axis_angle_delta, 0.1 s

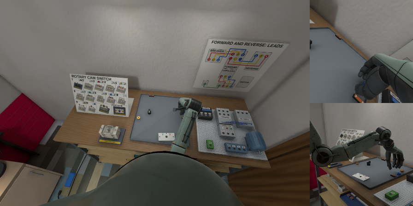R 666 -66 44, -1 0 -100, 98 18 -1, 26, tips 20 35 148, 27 79 149, 5 81 149, -16 83 145. Base. Camera 103 15 833, 60 13 -79, 21 -98 0

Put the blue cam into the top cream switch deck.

position: 1.2 -1.7 -0.7; rotation: -0.45 -0.86 -0.26 0.3; gripper: 3.2; thumb: 0.0 -0.4 0.1; index: 0.0 0.3 0.0; middle: -0.1 0.1 0.0; ring: 0.0 0.0 0.0
